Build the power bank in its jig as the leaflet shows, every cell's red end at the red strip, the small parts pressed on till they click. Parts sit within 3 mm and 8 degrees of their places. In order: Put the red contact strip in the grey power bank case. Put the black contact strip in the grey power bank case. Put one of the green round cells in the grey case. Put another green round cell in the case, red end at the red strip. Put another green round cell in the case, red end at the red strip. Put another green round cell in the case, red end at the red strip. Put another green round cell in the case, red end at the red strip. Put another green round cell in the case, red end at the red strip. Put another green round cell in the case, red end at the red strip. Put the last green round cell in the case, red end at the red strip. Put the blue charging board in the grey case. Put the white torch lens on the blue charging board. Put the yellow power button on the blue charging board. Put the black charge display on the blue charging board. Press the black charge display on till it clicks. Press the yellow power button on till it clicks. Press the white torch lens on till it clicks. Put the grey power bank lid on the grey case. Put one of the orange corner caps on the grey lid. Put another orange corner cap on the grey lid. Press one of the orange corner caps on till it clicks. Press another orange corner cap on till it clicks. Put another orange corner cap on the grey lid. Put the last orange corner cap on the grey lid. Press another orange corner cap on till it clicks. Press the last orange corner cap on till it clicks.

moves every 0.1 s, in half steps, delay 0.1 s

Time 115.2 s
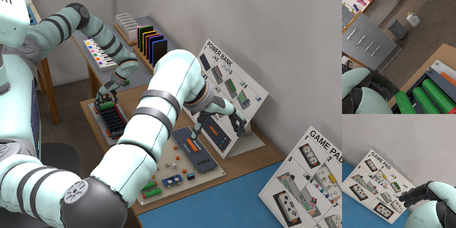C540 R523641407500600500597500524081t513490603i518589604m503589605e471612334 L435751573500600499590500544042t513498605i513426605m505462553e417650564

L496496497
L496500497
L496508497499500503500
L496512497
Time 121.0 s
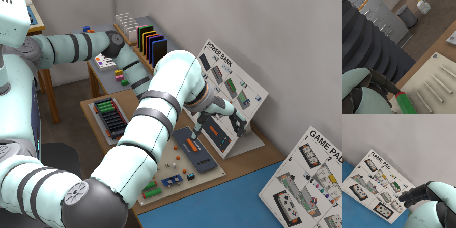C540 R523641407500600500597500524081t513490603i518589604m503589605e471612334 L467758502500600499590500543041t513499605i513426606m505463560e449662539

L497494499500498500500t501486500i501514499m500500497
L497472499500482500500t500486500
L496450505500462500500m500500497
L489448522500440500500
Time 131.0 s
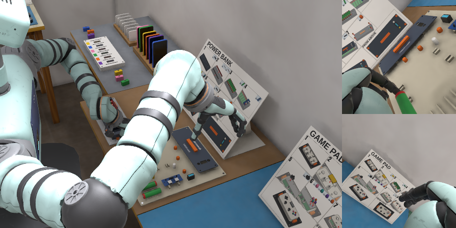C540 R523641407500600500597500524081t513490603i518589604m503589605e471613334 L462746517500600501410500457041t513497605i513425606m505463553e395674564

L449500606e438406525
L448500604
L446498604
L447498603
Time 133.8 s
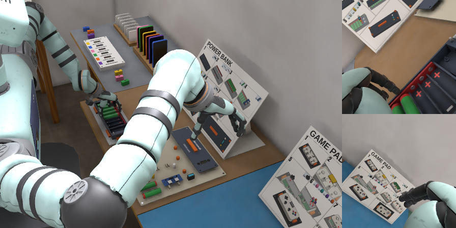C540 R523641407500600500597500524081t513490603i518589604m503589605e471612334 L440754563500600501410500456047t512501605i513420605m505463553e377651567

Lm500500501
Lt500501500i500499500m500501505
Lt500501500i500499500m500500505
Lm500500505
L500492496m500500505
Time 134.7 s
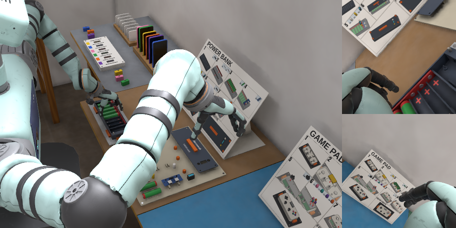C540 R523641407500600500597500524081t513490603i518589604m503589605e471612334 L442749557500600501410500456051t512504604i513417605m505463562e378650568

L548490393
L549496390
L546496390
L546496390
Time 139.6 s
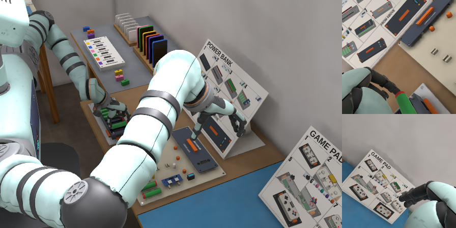C540 R523641407500600500597500524081t513490603i518589604m503589605e471612334 L449747543500600501410500457041t513497605i513425606m505462553e381653568

L462512576
L478522547
L488520520
L496508505
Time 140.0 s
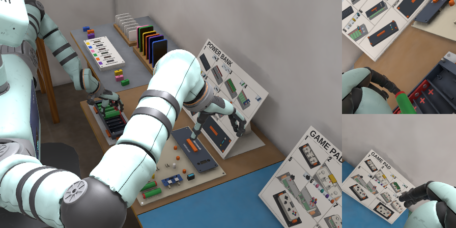C540 R523641407500600500597500524081t513490603i518589604m503589605e471612334 L442751558500600500410500457041t513497605i513425606m505462553e377650568

hold
hold
hold
hold
L499504498
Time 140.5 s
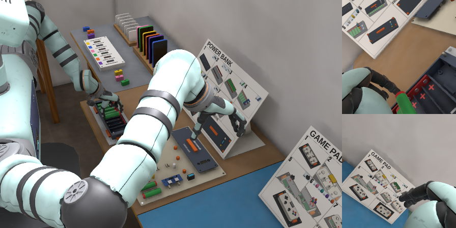C540 R523641407500600500597500524081t513490603i518589604m503589605e471612334 L442751558500600500410500457041t513497605i513425606m505462553e377651568

L499510498
L499510498
L497508499
L497504499
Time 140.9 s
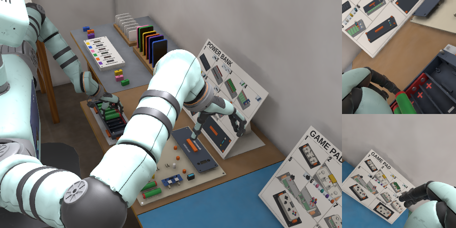C540 R523641407500600500597500524081t513490603i518589604m503589605e471612334 L442754558500600500410500457041t513497605i513425606m505462553e378653568

hold
hold
hold
Lt501493500i500507500
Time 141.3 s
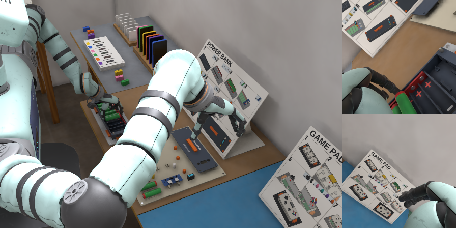C540 R523641407500600500597500524081t513490603i518589604m503589605e471612334 L442754558500600501410500457041t513497605i513425606m505462553e378654568

Lt500499500i501500500
Lt500501500i500499500
L499496498t500501500i500498500
Lt500502500i500498500
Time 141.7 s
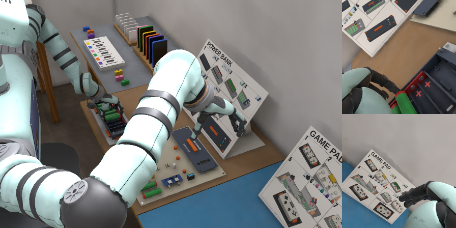C540 R523641407500600500597500524081t513490603i518589604m503589605e471612334 L442755558500600500410500457043t513499605i513423605m505462553e378654568

Lt500503500i500498500
Lt500504500i500496500m500501503
Lt500504500i500496500m500500505
Lm500500505
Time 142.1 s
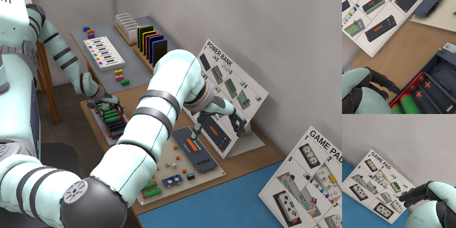C540 R523641407500600500597500524081t513490603i518589604m503589605e471612334 L442754558500600500410500457049t513502605i513419605m505463554e378653568

Lm500500505
Lm500500504
Lm500501504
L501486490
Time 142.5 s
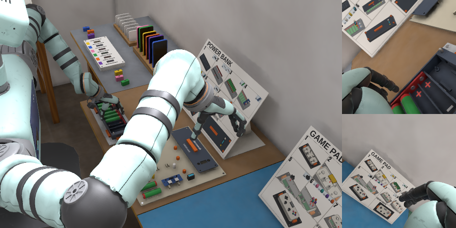C540 R523641407500600500597500524081t513490603i518589604m503589605e471612334 L442754558500600500410500457052t513504605i513417605m505463561e378653568

L507466476
L520462450
L537476418e529528502
L546488399e541558500
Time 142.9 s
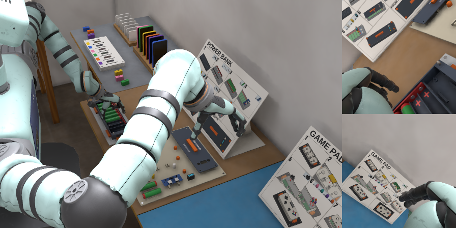C540 R523641407500600500597500524081t513490603i518589604m503589605e471612334 L446749550500600501410500456051t513504605i513417605m505464562e381654568

L548492393e547576494
L544494391e553582489
L544496391e561590478
L545496392e567594467
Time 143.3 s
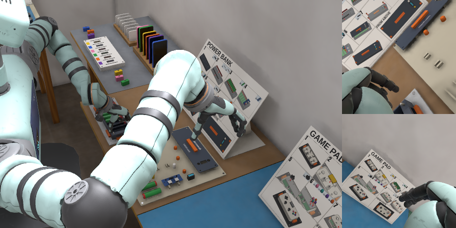C540 R523641407500600500597500524081t513490603i518589604m503589605e471612334 L456748527500600501410500456051t513504605i513417605m505464562e392672565

L545496392e571592456
L545496392e575588445
L545496392e575582433
L544498391e574578422
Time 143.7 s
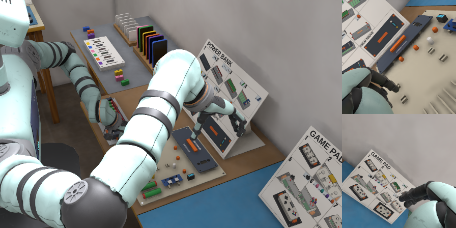C540 R523641407500600500597500524081t513490603i518589604m503589605e471612334 L467748503500600500410500456051t513504605i513417605m505464562e408692553

L547498391e570568413
L546500397e565554411
L540502407e556540416
L531510428e541526434
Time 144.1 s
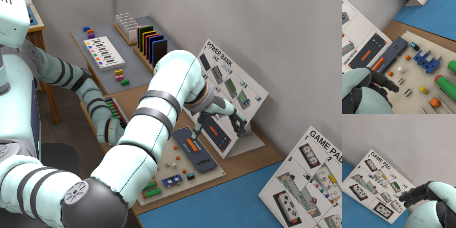C540 R523641407500600500597500524081t513490603i518589604m503589605e471612334 L476748483499600501410500456051t513504605i513417605m505464562e420702539

L519518455e525514459
L507516480
L502506495
L497500499
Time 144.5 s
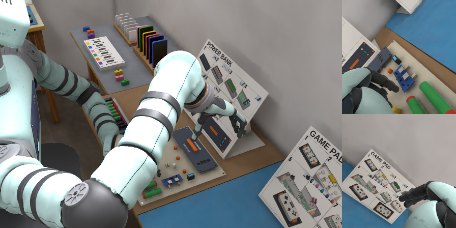C540 R523641407500600500597500524081t513490603i518589604m503589605e471612334 L481752471500600501410500456051t513504605i513417605m505464562e426706528

hold
hold
hold
L501512502
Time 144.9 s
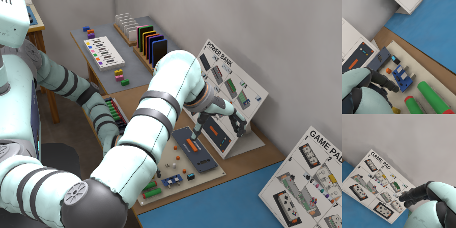C540 R523641407500600500597500524081t513490603i518589604m503589605e471612334 L481752471500600501410500457051t513504605i513417605m505464562e426706528

L501528502
L500526500
L498518501
hold
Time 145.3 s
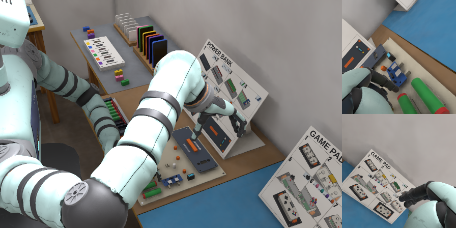C540 R523641407500600500597500524081t513490603i518589604m503589605e471612334 L482758471500600501410500457051t513504605i513417605m505464562e426707527

L498500501
L498498501
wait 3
Lt500495500i500505500
hold
Li500504500
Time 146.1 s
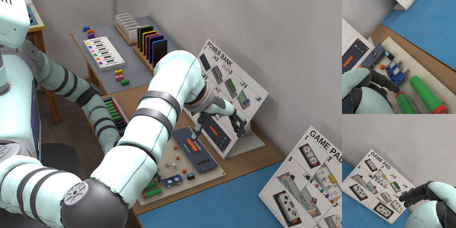C540 R523641407500600500597500524081t513490603i518589604m503589605e471612334 L482758471500600501410500457044t513500605i513422605m505464562e426707527

Lt500496500i500504500
Lt500496500i500505500
Lt499500500i500501500
Lt500495500i500504500m500500499
Lt500489501i500509501m500500498
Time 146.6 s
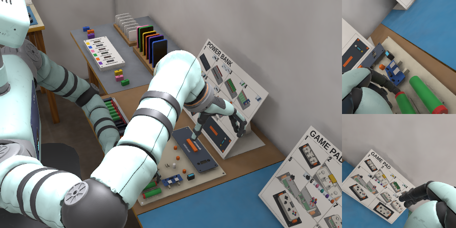C540 R523641407500600500597500524081t513490603i518589604m503589605e471612334 L482758471500600501410500457042t513498604i513424605m505464562e426707527

Lt500485500i500514500m500500497
Lm500500497
Lt501486500i501514500m500500497
L498484501m500500497
L498458501e506494506
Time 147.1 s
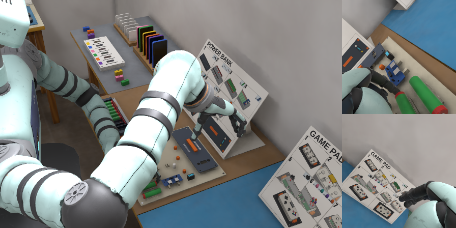C540 R523641407500600500597500524081t513490603i518589604m503589605e471612334 L482758471500600501410500457040t513497605i513425606m505464558e426707528

L488446520m500500497e498486524
L473448554e475478553
L461462586e454466578
L453480604m500499498e440452590
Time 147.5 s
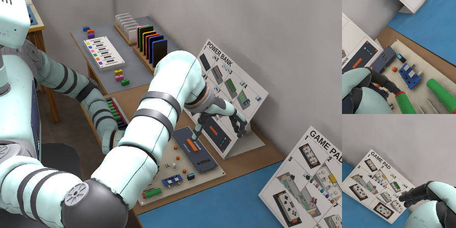C540 R523641407500600501597500524081t513490603i518589604m503589605e471612334 L478748479500600500410500457040t513497605i513425606m505464555e420702539

L449494611e433440593
L449498611e429430586
L448498609e426422576
L447498607e424414565
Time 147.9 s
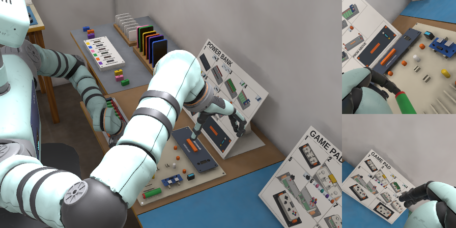C540 R523641407500600500597500524081t513490603i518589604m503589605e471613334 L468746503500600500410500457041t513497605i513425606m505463553e404687557

L447498607e425408554
L449498606e428406540
L450498608e435408527
L448498609e442406519
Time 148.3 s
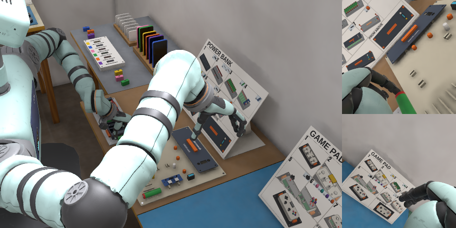C540 R523641407500600500597500524081t513490603i518589604m503589605e471612334 L456747527500600500410500457041t513497605i513425606m505463553e388666567

L450500603
L457504595
L466512574
L477518545
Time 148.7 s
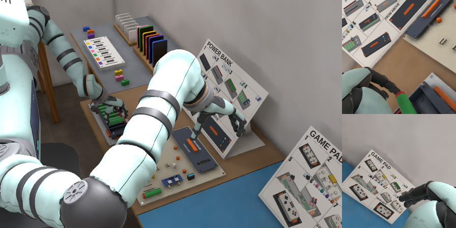C540 R523641407500600500597500524081t513490603i518589604m503589605e471612334 L446748549500600501410500457041t513497605i513425606m505463553e379652568

L488516520
L497508506
hold
hold
